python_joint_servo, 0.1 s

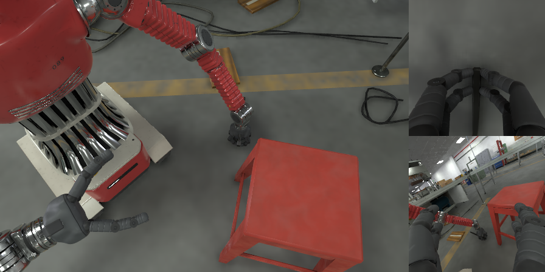R joints 50 37 -23 130 95 -46 75, 528 -17 622, 19 98 -7, 89 -20 -41, 126, tips 18 -74 147, 18 74 147, -18 74 147, -18 -74 147. L joints 44 44 -45 53 -122 42 -144, 448 506 15, 3 2 -100, -81 -58 -3, 10, tips 18 13 146, 18 -14 145, -18 -14 145, -18 13 144. Torso joints 5. Camera 775 -8 1131, -36 33 -87, 71 70 -3
right.servo_j([0.866, 0.647, -0.407, 2.272, 1.658, -0.807, 1.309])
right.gripper.move(0.126)
right.move_thumb(0.018, -0.074, 0.147)
right.move_index(0.018, 0.074, 0.147)
right.move_middle(-0.018, 0.074, 0.147)
right.move_ring(-0.018, -0.074, 0.147)
left.servo_j([0.762, 0.764, -0.794, 0.920, -2.122, 0.734, -2.511])
left.gripper.move(0.010)
left.move_thumb(0.018, 0.013, 0.146)
left.move_index(0.018, -0.014, 0.145)
left.move_middle(-0.018, -0.014, 0.145)
left.move_ring(-0.018, 0.013, 0.144)
torso.move(0.005)

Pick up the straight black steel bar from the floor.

left.servo_j([0.763, 0.763, -0.795, 0.917, -2.124, 0.734, -2.510])
left.gripper.move(0.011)
left.move_middle(-0.018, -0.015, 0.145)
left.move_ring(-0.018, 0.014, 0.144)
